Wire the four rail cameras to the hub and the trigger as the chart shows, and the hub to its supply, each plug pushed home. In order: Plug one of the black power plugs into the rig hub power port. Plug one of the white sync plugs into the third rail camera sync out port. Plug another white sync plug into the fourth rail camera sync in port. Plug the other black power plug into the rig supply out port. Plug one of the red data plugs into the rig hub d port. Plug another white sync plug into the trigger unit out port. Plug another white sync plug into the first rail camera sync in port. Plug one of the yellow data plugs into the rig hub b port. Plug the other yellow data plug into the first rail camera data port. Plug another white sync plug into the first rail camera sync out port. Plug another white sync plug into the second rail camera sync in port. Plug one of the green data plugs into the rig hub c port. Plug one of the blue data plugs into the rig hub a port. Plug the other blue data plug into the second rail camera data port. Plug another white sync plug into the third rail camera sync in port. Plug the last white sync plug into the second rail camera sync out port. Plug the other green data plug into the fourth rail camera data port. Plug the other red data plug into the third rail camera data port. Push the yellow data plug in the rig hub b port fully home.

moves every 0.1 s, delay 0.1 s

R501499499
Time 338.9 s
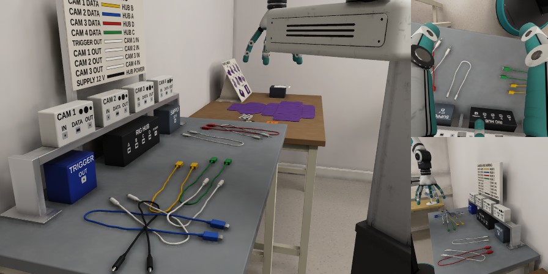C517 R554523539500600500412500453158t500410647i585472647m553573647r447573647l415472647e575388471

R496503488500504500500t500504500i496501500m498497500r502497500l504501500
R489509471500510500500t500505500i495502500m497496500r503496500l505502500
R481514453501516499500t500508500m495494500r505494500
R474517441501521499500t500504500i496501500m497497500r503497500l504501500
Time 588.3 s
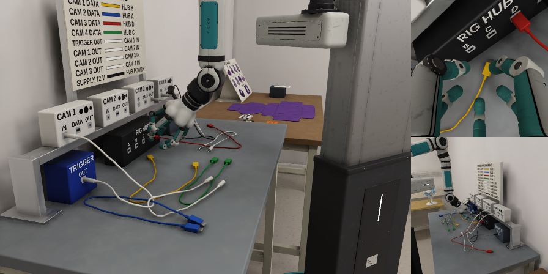C517 R465579514437576519573565478055t500465646i533489647m521528647r479528647l467489647e514434505

R537472489497500490500
R526482491498500493500
R517490494499500495500
R509494497499500497500
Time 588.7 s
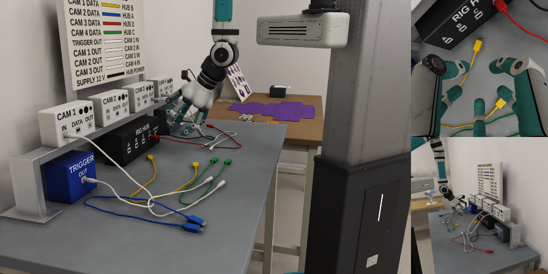C517 R479569510447584515580555476056t500465646i534489647m521529647r479529647l466489647e523416503

R506497500499500498500
R504498501
hold
R501499500
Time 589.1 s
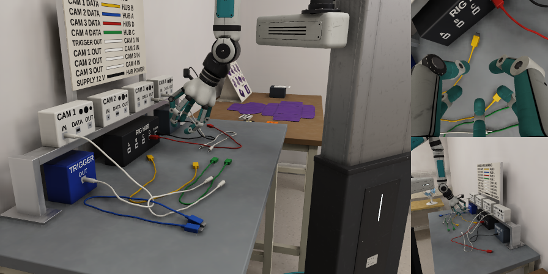C517 R481568509449585514582553476056t500465646i534489647m521529647r479529647l466489647e525414503

hold
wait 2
B500496500
B499483500
R502499501 B499468501
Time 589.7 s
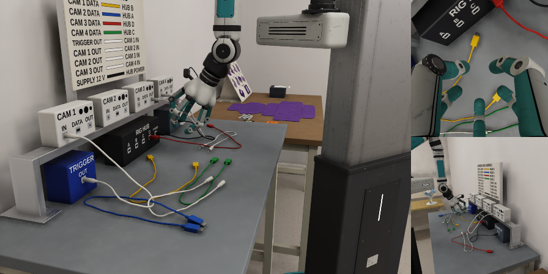C517 R482568509450585515582552476056t500465646i534489647m521529647r479529647l466489647e525414503

B499459501
B499461500
B500472500
hold
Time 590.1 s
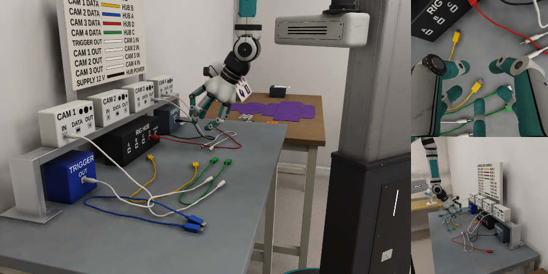C517 R498568517449585514581553476056t500465646i534489647m521529647r479529647l466489647e539413510

hold
hold
hold
hold
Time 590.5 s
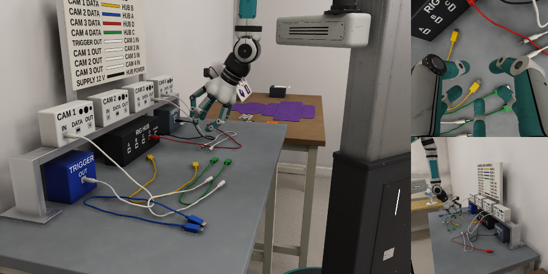C517 R497569517450585514582552476056t500465646i534489647m521529647r479529647l466489647e541414511

hold
hold
hold
R485501499499512505500i499501500m499499500r501499500l501501500
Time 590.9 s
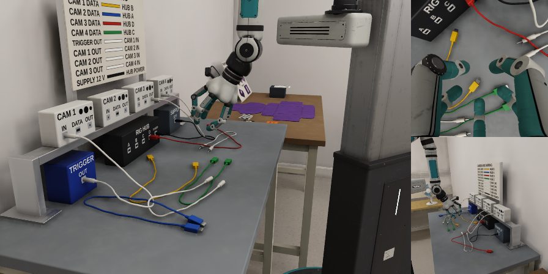C517 R498568517449585514582553476056t500465646i534489647m521529647r479529647l466489647e541414511

R470501498499524510500t500502500i496502499m497497499r503496499l504502499
R463503495500530513500t500506498i491503497m494493497r506492497l509503497
R462504493502531514500t500501500i499500500m500499500r500500499l500500499
R461505493503531514500i502499501m501502501r498502501l498499501
